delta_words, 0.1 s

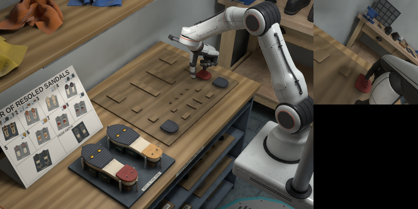R 227 1248 1688, 0 100 -2, 63 2 77, 46, tips 21 20 177, 21 112 178, 9 62 106, -14 57 94, -31 55 85. Base. Camera 2130, 1 66 76, 100 -2 0

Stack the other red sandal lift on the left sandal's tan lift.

R right 13 down 6 away 27 tipaway 1 open 1t500500500i500501500m500500499r500500500l500500500 B500500500
